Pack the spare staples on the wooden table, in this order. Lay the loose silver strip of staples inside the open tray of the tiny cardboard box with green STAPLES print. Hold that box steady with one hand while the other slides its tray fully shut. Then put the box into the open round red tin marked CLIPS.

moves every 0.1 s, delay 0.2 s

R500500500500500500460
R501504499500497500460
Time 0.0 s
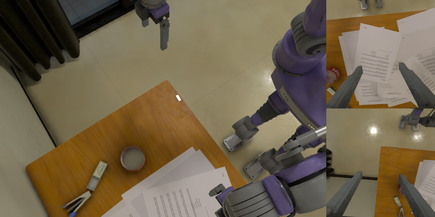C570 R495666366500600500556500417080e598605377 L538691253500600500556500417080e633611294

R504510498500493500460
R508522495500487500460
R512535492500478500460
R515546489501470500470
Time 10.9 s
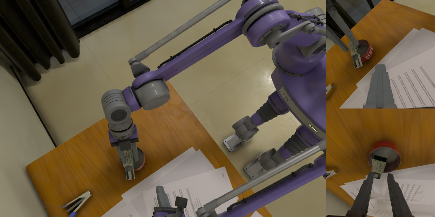C570 R476729292509591460597501524025e558634356 L496728271478570568596529501000e598655274

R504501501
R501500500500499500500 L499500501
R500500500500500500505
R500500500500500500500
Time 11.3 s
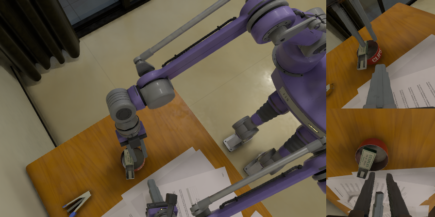C570 R482729294515591462593500537024e560633356 L490731275473565571595528511000e596660274

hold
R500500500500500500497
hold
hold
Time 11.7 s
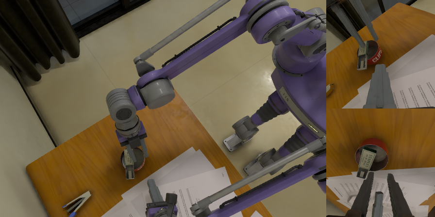C570 R482729294515591462593501537029e560632356 L490731275473565571595528511000e596660275

R496501499500503500516
R491503499500508500500
R484506498500513500500
R479508497500517500500
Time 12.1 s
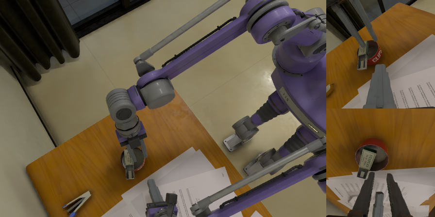C570 R481730294514591462593501536026e559633356 L490731275473565571595528511000e596660275

R482506498500515499500
R488504499500510500500
R494502499500505500500
hold
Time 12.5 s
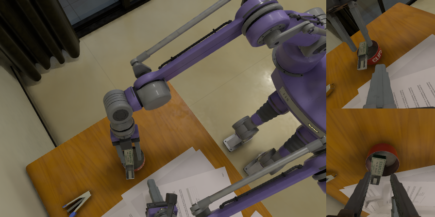C570 R474732293506591460599500515042e557635356 L490731275473565571595528511000e596660275

hold
hold
R500504500
R500508500
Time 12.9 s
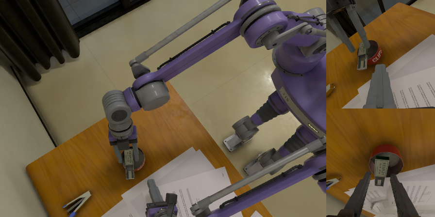C570 R472733292505591459599500510042e557636355 L490731275473565571595528511000e596660275

R500508500501500501500
R500506500
R500504500500500500500
hold
